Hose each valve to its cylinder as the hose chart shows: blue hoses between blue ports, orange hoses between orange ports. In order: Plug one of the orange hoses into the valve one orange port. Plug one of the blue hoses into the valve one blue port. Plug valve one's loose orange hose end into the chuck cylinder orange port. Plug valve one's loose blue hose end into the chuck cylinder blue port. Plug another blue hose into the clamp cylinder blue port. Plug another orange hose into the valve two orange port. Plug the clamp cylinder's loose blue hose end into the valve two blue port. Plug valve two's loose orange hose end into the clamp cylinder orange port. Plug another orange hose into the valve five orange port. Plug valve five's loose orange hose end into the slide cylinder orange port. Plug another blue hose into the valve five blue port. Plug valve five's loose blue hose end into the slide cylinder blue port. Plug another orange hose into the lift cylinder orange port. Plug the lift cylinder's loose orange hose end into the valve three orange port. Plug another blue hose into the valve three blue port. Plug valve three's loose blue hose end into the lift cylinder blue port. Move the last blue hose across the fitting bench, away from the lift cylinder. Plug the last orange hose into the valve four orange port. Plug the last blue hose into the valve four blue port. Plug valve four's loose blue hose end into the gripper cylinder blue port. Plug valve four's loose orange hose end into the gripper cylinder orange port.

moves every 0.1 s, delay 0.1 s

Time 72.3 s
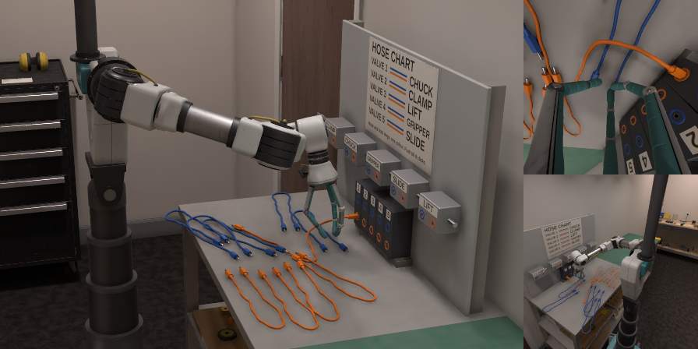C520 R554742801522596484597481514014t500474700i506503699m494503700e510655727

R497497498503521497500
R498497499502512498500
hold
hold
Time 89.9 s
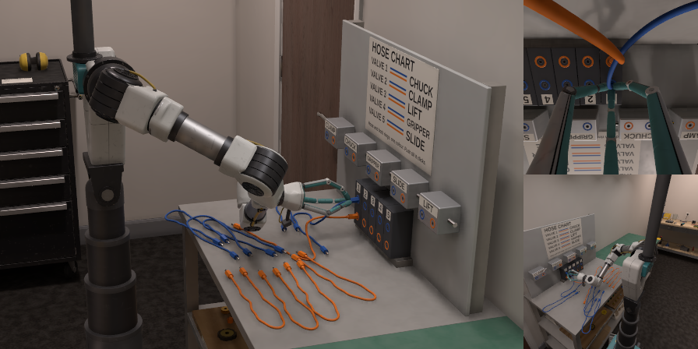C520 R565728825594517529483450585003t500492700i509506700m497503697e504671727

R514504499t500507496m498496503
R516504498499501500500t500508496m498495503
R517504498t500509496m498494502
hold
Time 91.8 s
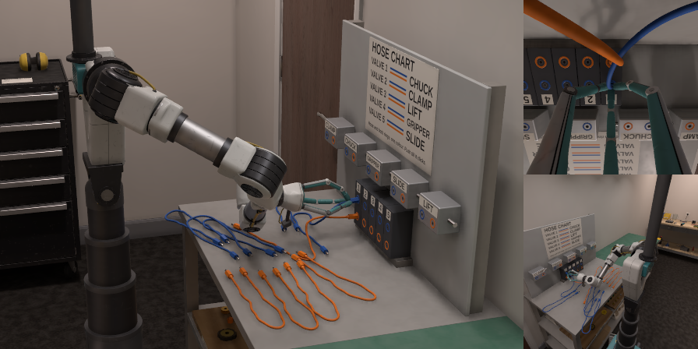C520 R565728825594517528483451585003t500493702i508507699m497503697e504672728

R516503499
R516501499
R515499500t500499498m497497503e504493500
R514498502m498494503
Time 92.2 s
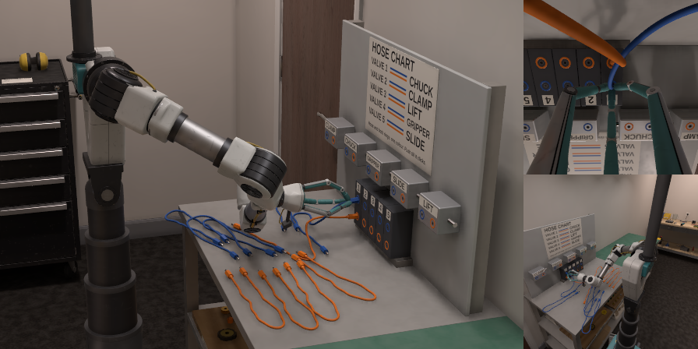C520 R565728825594517529483451585003t500494700i509508699m497504696e504672727

R514498503t500500497m498492502
Rt500504497i495497499m498493502
Rt500508498
Rt500509500m498496503
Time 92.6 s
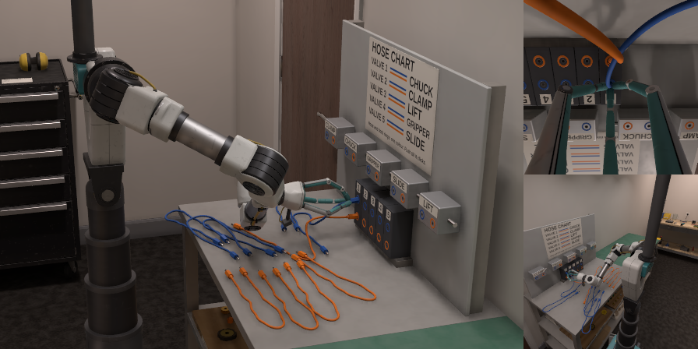C520 R565728826594517529483451585003t500489699i510504698m498500696e505671727

hold
Rt500506500m495504504
R513501501t500508499m494504504
R509501501t500509498m493504504
R504501501t500510497m493502504
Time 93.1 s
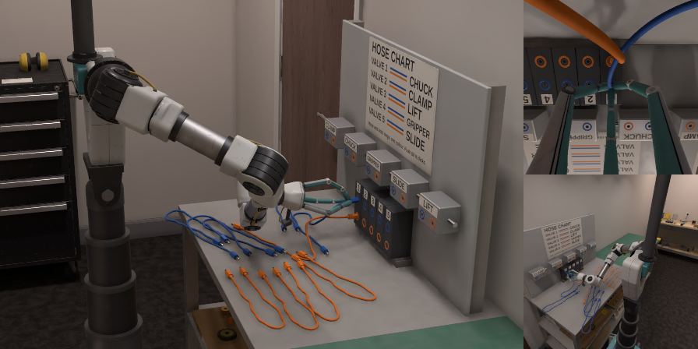C520 R565728825594518529483451585002t500492700i510506699m498502696e505671727

R498501501m492500504
R494501501t500509496m492498504
R494501501
R494500501t500499499m496499503
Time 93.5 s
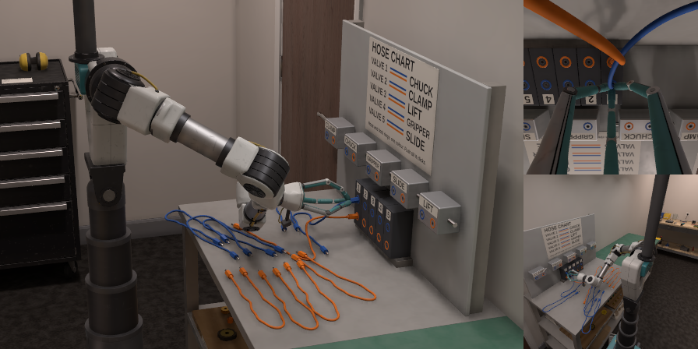C520 R564728825594517528484451585003t500494700i509508700m497504698e504672727

Ri495495498m495498503
Rt500499499m495498503
Rt500502499
Rt500504499i508505500m502500499
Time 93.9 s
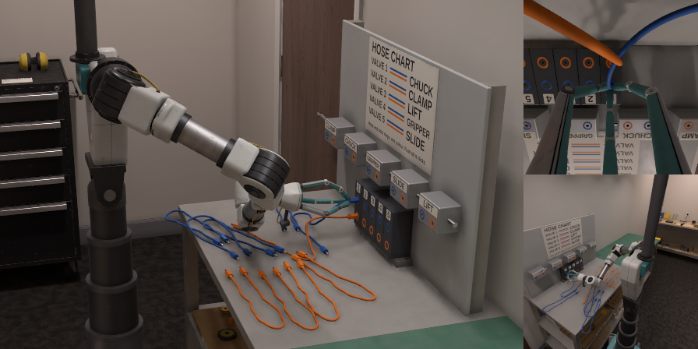C520 R563728825594517528484451586006t500491700i507507699m491502701e504672727

Rt500506499i506503498m504501498
Rt500507499i507504498
Rt500507499i510506500m504501497
Rt500505499i508505502m506501497
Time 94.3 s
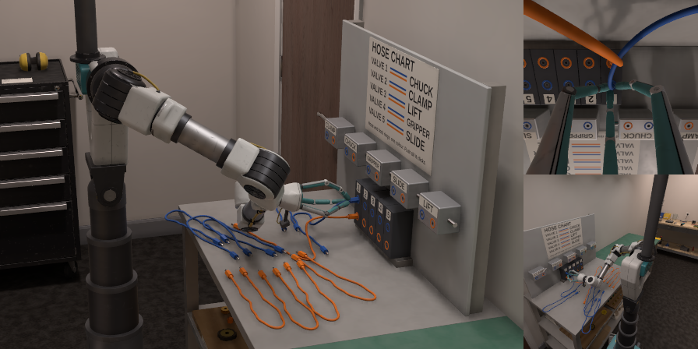C520 R563729825594517528484451586008t500494699i513510698m492503701e504672727

Rt500503499m507500496
Rt500500499m507499497
Rt500498499m507498498
Rt500497499m507497499
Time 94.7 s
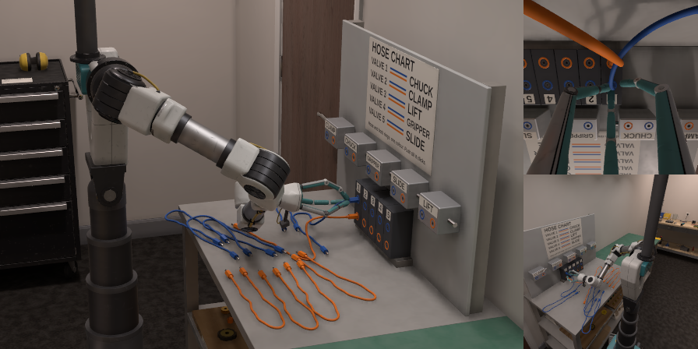C520 R563729825595517528484451586012t500496699i521515699m495504698e504672727

Rt500498500m505497501
Rm504498501
Rt500501501m503500501
Rt500502500m502501500
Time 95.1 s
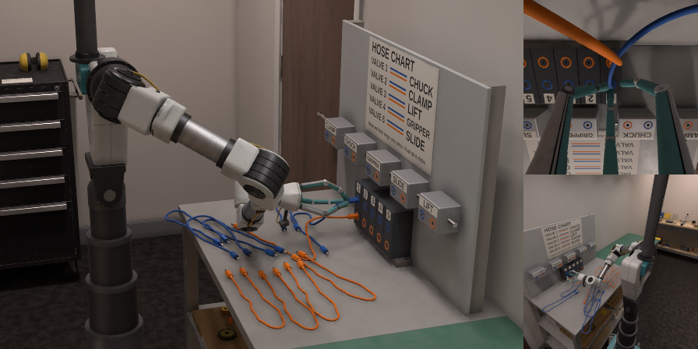C520 R563728825594517528484451586013t500492699i521515700m496502700e504672727

Rm501503499
Rm500504498
R501499500m498506498
R500497499
R497491497m499502499
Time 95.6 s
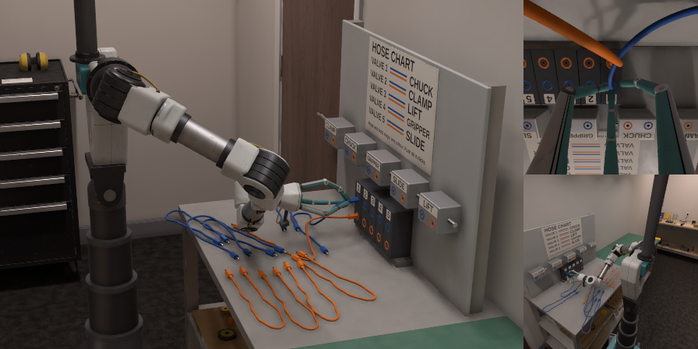C520 R563729825594517528484451586015t500493699i521515700m494507698e504672727

R492484496500500501500i501499500m500497501e502490490
R486477496499499505500m501496501e504483484
R479473497499498512500i502499500e505476479
R473473498497497522500i501499500e506468474
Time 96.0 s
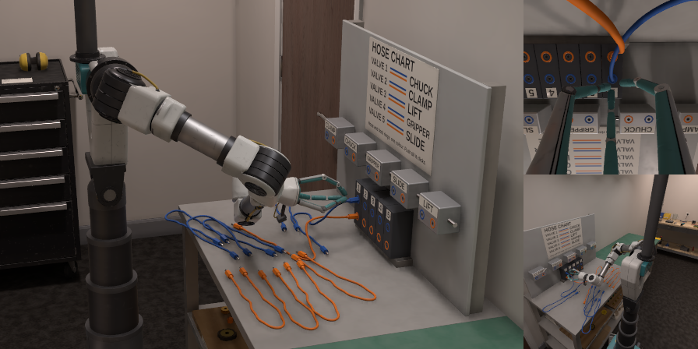C520 R560724823594521528485451586014t500493699i522514700m494504699e505670724

R467476501495496530500e507461473
R463479503493494535500e507457476
R461484504492492537500e507453480
R460488503490488536500e505453481
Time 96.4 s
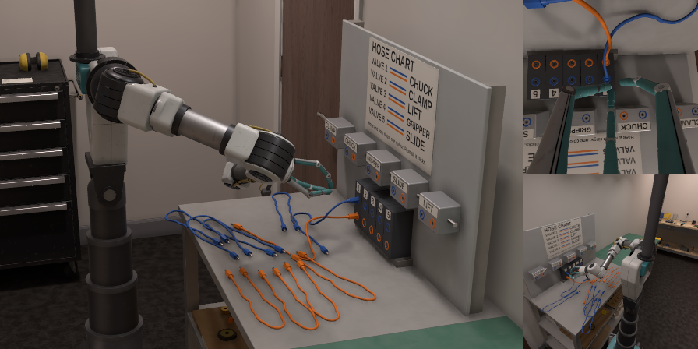C520 R549718823579553531497453588014t500493699i523514700m494504699e507658716

R460491503488483534500e504450483
R460495503486477531500
R461498503485473527500
R461502504485469522500
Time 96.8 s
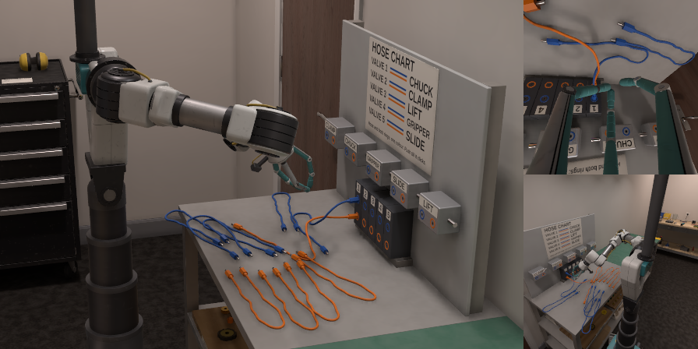C520 R534718824546582534494465593014t500493699i523514700m494504699e509642711

R461506504486466518500
R461510504487464513500
R462512504489462509500
R462515503492462506500
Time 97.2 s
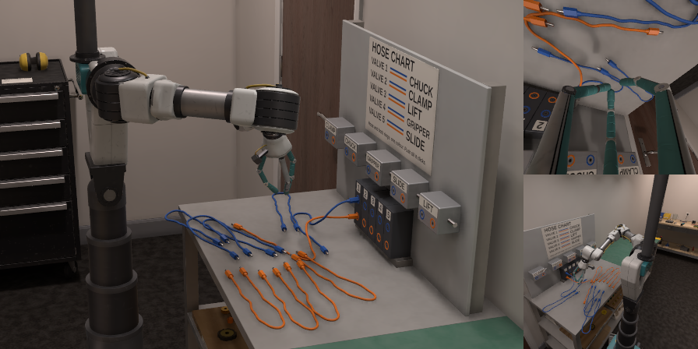C520 R519721825514594531463476590014t500493699i523514700m494504699e510630714

R463517503494462504500e504494514
R463520503497463503500e504497513
R465521503499465503500
R467523503500469503500
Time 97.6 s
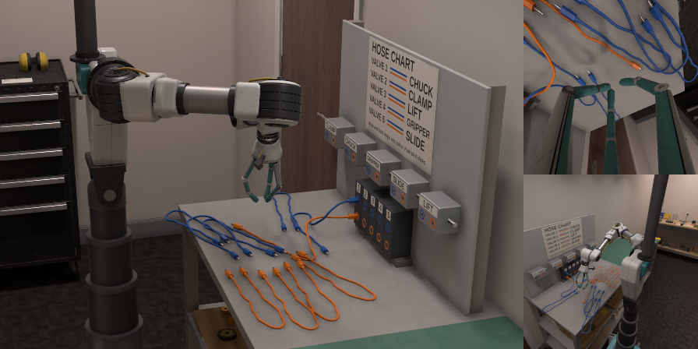C520 R505728826496596528428478566014t500493699i523514700m494504699e512627720

R470524503500473503500
R477524503500478502500
R483523502499484501500
R490518501498490501500
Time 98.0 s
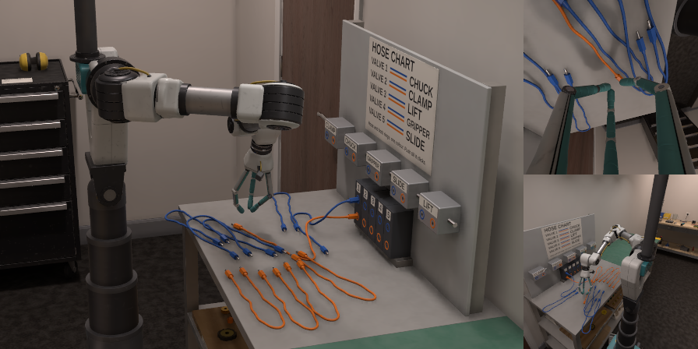C520 R495736827485596525412476540014t500493699i523514700m494504699e513630725

R495513501498495500500
R498507501499498500500
hold
hold
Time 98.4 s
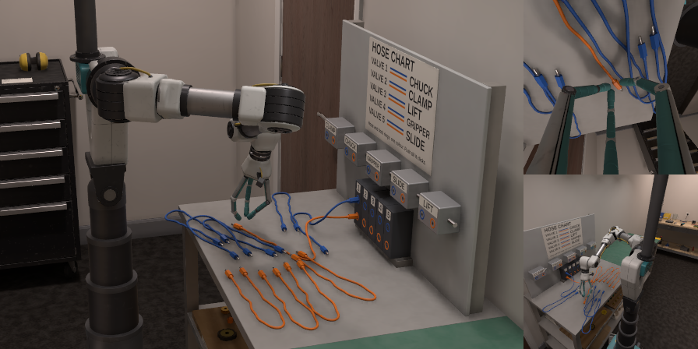C520 R493741827483596522409476535014t500493699i523514700m494504699e514633728

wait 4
R499503502500498500500
R500508504500496500500
R501516506500493500500
R502521508500492499500
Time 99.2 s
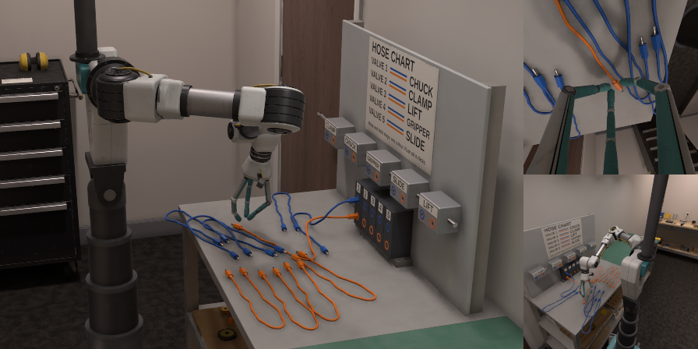C520 R493742827482596522409476533014t500493699i523514700m494504699e514634729

R501521507500493499500
R501518505
R500513502500498500500e500507505
R499510500e500503503
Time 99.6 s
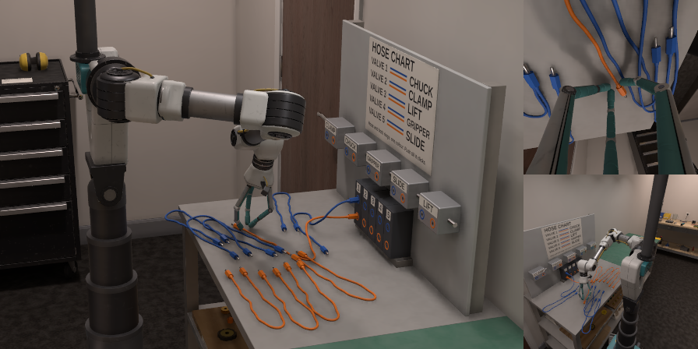C520 R494749829481596520406476526014t500493699i523514700m494504699e514638733

Re500501501
hold
hold
Ri489492498m506496496
